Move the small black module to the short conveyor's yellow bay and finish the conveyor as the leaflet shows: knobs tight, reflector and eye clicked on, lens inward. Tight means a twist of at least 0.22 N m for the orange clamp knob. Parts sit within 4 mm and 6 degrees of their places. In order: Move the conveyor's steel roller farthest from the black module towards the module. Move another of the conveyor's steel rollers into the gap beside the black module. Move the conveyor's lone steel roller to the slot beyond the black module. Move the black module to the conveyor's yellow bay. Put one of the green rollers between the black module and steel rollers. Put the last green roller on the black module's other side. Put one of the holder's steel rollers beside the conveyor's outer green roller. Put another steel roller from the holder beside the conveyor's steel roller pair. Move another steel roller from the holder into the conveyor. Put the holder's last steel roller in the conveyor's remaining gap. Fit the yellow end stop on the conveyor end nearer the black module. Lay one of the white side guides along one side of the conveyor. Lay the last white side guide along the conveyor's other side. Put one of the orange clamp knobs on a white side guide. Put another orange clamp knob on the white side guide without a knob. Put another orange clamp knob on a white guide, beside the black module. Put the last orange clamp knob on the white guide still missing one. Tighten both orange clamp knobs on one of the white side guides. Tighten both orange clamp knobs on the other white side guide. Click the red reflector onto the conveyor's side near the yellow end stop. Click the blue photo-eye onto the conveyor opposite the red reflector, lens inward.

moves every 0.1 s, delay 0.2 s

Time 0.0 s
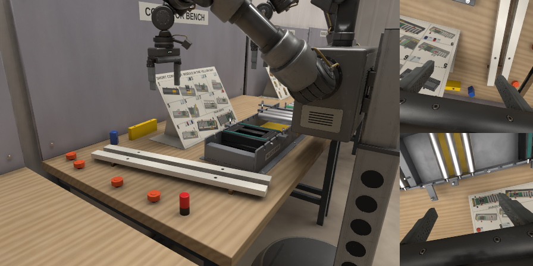C519 R564532554500600500440500420110e627442572 L468542486500600500440500420110e500468432

hold
R500498500 L500498500
R500493500e500493500 L500493500e500493500
R500486500e500485500 L500485500e500485500
R501479500e500479500 L501478500e500479500
R501474500e502478499 L501474500e501477501
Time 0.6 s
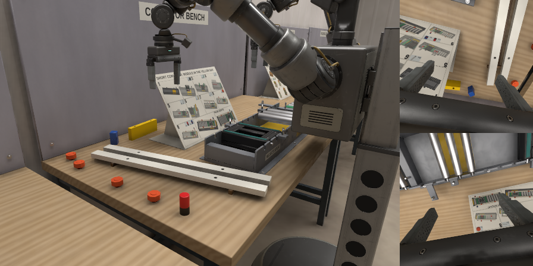C519 R563530554500600500440500420110e627441572 L468540486500600500440500420110e500467432

R500473500e502477499 L500473500e502476501
R500476500e501478499 L500476500e501477501
R500479500e500479500 L500479500e500479500
R500479500e500479500 L500480500e500479500
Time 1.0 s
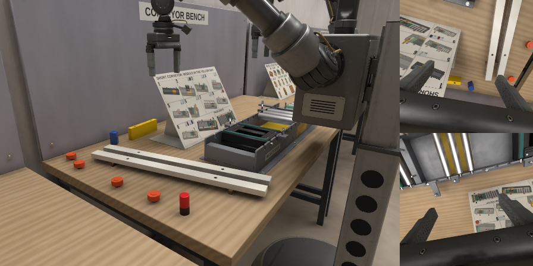C519 R564521554500600500440500420110e628433572 L468531486500600500440500420110e501458433

R500478500e500478500 L500479500e500478500
R500479500e499478500 L501479500e499479500
R500479500e499478500 L501478500e499479500
R500478500e500478500 L500477500e500478500
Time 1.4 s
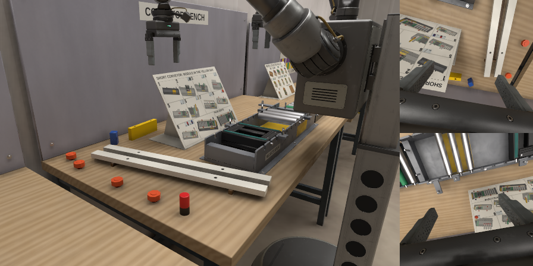C519 R564511554500600500440500420110e628424572 L468521486500600500440500420110e501449433

R500478500e500478500 L500478500e500478500
R500479500e500478501 L500479500e500478500
R501483500e498479502 L500483500e498480499
R501489500e497484502 L500489500e498485499
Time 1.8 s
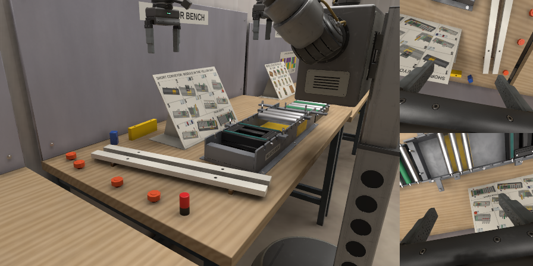C519 R563502554500600500440500420110e628415572 L468512486500600500440500420110e501440433

Le498494499
hold
hold
hold
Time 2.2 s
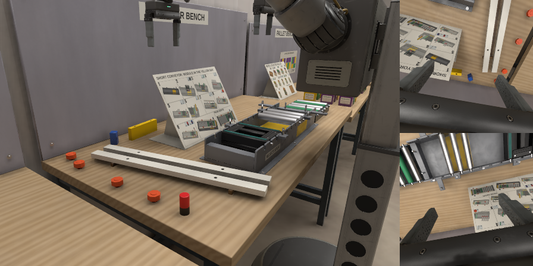C519 R564498554500600500441500420110e627408572 L468508486500600500440500420110e500434432

hold
R502502503500506500500e498504509
R504507508500513500500e497509520
R508514516500525500500e494518537
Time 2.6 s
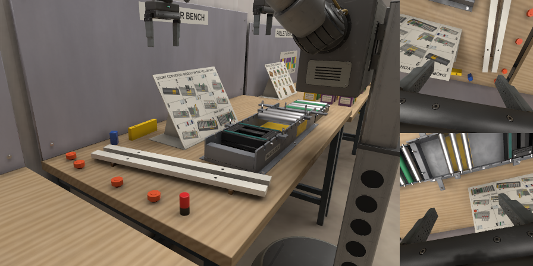C519 R564498554500600500440500420110e627408572 L468508486500600500440500420110e500434432

R511519523500535500500e495523545
R513522527500542500500
R515524528500545500500
R516524527500546500500
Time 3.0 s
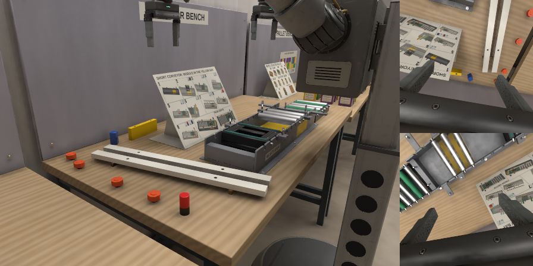C519 R567504561500600500414500449110e626415585 L468508486500600500440500420110e500434432

R515524527500546500500e509514524
R515524528500546500500e509513521
R515524528500546500500
R515524528500546500500
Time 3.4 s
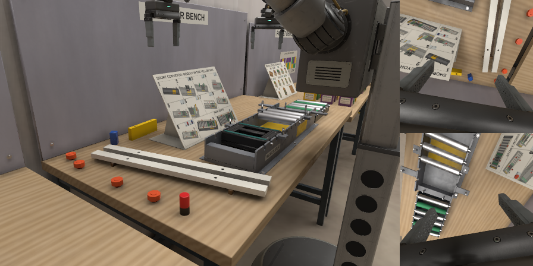C519 R573514572500600500401500512110e628422597 L468508486500600500440500420110e500434432

R515524528500546500500e508526529
R515524528501546500500
R515524528501545500500
R515524528500546500500e512529526
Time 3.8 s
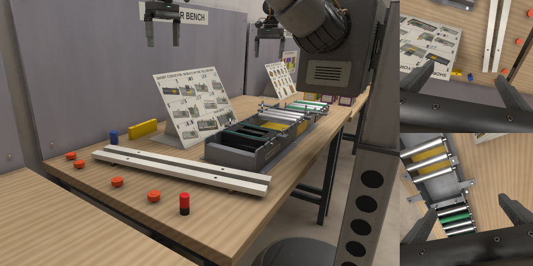C519 R580524583500600499429500570110e633429608 L468508486500600500440500420110e500434432

R514524528500546500500e514530526
R515525528500546500500e514527521
R515524528500546500500e515524516
R514523526500544500500e516530519
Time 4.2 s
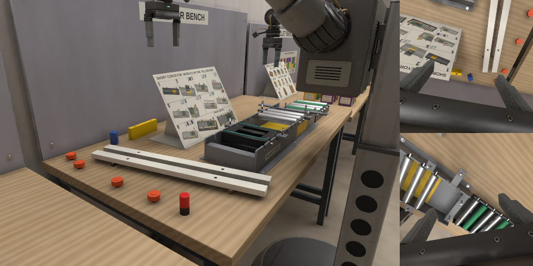C519 R586535595500600500486500599110e638441619 L468508486500600500440500420110e500434432

R513521525500541500500
R510517520500532500500
R507512514501522500500
R504506507501512500500
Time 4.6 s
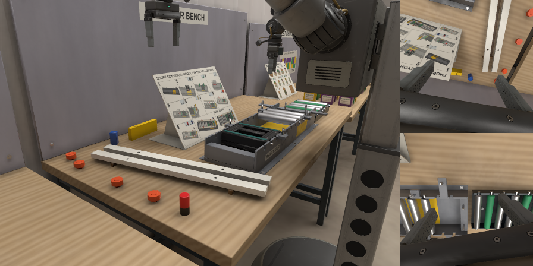C519 R591544606500600499545501589110e645452626 L468508486500600500440500420110e500434432

R502502503501506500500
hold
R500500500500501500500
hold
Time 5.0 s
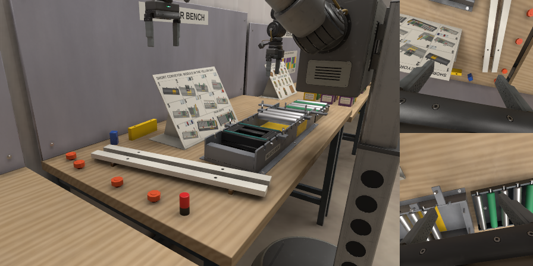C519 R593546608500600500559500581110e647456628 L468508486500600500440500420110e500434432

hold
B497500498
B489500490
B476500479
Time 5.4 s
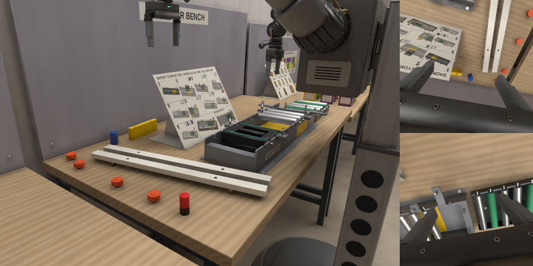C519 R593546609500600500560500580110e647456628 L468508487500600500440500420110e500434432

R504499498 L504497499 B464501469
R507498498 B453502460
B445502452
R503499499 L503499499 B439503449
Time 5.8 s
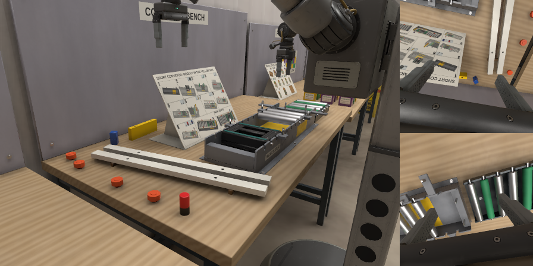C519 R610547603500600500565500576110e662456621 L477509490501600500435500424110e505434433

B435503445
L499501500 B434503444
B437503447
B440503449
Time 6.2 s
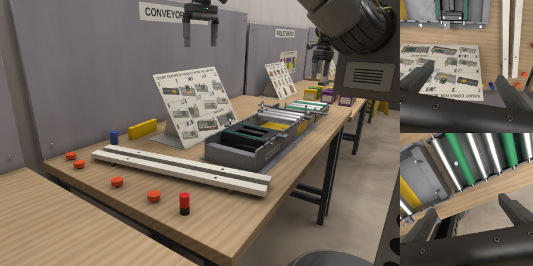C519 R651547587500600500576500565110e703456597 L502508496500600500424500435110e518434436

L499500500 B447502456
B457502465
L496502500 B468501473
B480501483
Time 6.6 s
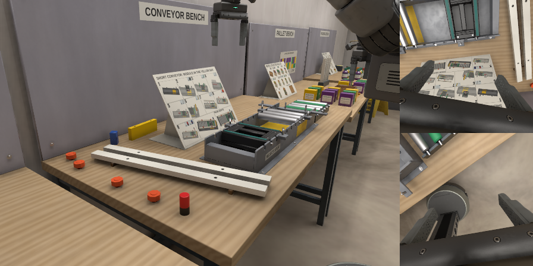C519 R685546566499600500584500553110e739456568 L525508497500600500416500446110e532434436

R496501503 L496502501 B491501494
L497502502
hold
hold
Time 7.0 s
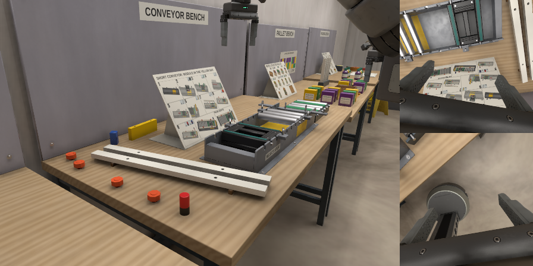C519 R694546559499600501587500550110e751456555 L531508496500600500413500450110e538434435

hold
hold
hold
hold
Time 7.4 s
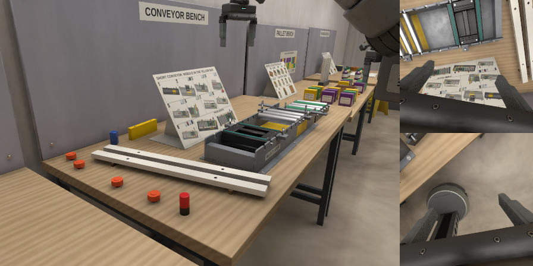C519 R693546559500600500587500550110e751456555 L530508497500600500413500450110e537434435

L500501501500501500460 B500500500
L503503503500504500460
L509507507500510500460
L517514514500519500460
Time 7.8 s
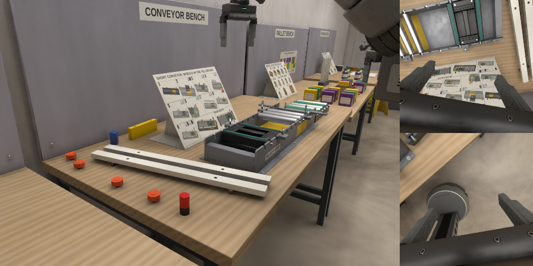C519 R693546559500600500587500550110e751456555 L530509497500600500413500451100e537434435

L523521520500527500461
L527525524500533500500
L530527526500536500500e508505527
L531527526500537500500e510506529
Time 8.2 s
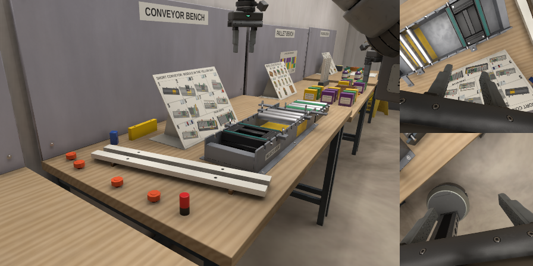C519 R693546559500600500587500550110e751456555 L538515503500600500402500479043e538436440

L531526526500537500500e506514531
L531526526500537499500
L530527527501537499500
L530528526501537500500
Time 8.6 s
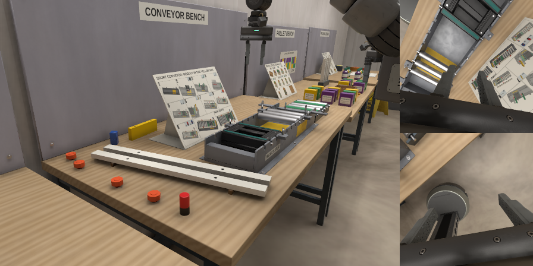C519 R693546559500600500587500550110e751456555 L551526514500600499405500531040e541439452

L530527526501537500500
L531527526500536500500e516518533
L531527526500536500500
L531527526500537500500
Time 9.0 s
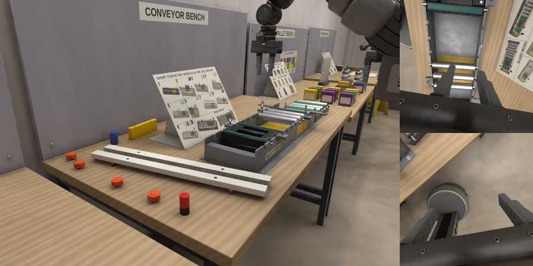C519 R693546559500600500587500550110e751456555 L563537525500600500434500575040e547445465

L530527527501537500500
L530527527501537500500
L530527526501537500500e525521529
L531527526500537500500e527523528
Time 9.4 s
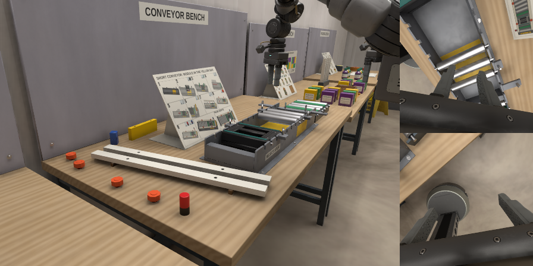C519 R693546559500600500587500550110e751456555 L576549535500600500480500598040e556452479

L530527526500536500500e528525527
L529527525501535500500e527526524
L526526523501532500500e526526521
L520522517501524500500e519524516
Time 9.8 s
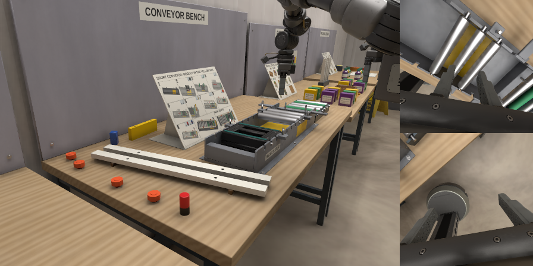C519 R693546559500600500587500550110e751456555 L587558544500600499525501597040e568461491

L512516510500515500500e510521510
L505511505500507500500e503515505
L502507501e499510502
L500503500501501500500
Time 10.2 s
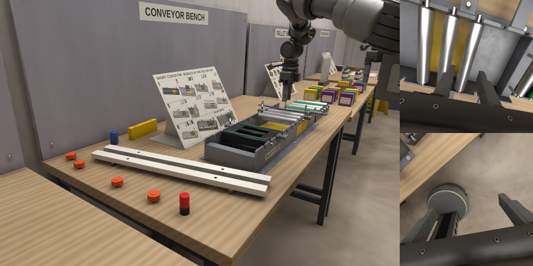C519 R693547559500600500587500550110e751456555 L596568552500600499559501581040e576471497

hold
L500499500
hold
hold
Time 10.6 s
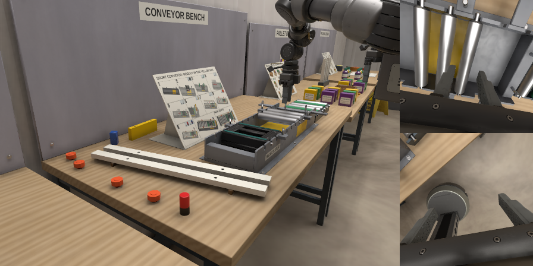C519 R693546559500600500587500550110e751456555 L596570552500600500560500580040e576474498

L500500500
L500501500
L501507500
L501515499500499500500
L501526499
L500533499
